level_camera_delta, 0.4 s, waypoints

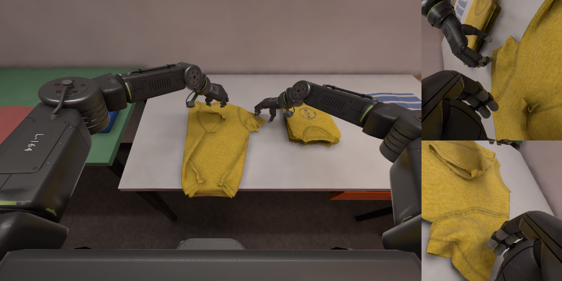R 228 526 494, 0 100 0, -78 0 63, 44, tips 13 11 105, 18 68 105, 4 68 105, -10 69 102, -24 71 91. L 20 466 511, -3 93 37, -100 -3 -1, 35, tips 12 -16 104, 18 -63 105, 3 -63 105, -10 -64 102, -24 -65 92. Base. Head 0 54. Camera 1383, 0 82 58, 100 0 0

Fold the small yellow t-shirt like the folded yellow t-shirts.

R500513500500500500500t501499500i500500500m500500500r500500500l500501501 L423468453478461491501t500500500i500500500m500500500r500500500l500500500 B500500500
